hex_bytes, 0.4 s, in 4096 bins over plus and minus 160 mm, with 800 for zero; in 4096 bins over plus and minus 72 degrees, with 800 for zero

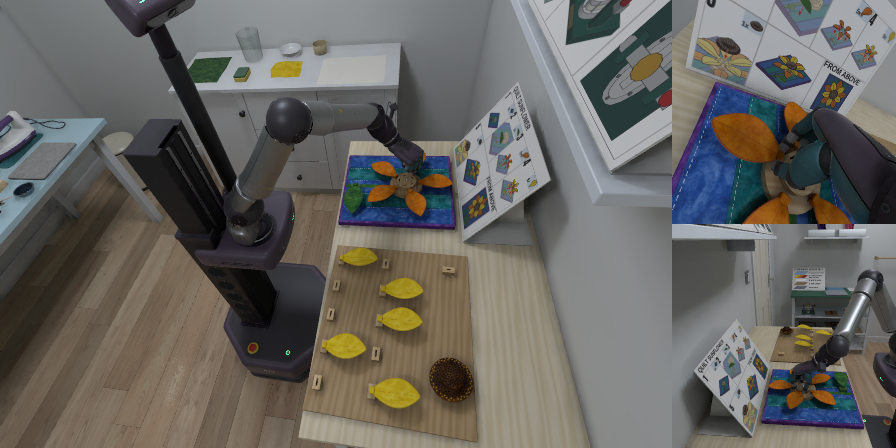R 160 817 863, 7 100 6, 89 -4 -45, 3, tips 15 34 124, 16 59 125, 7 45 63, -10 43 56, -22 42 51. Base. Camera 883, -9 78 62, 99 11 0

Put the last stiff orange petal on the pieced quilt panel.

7F57FB87B800800800FFF800800800800800800800800800800800800800800800800800800
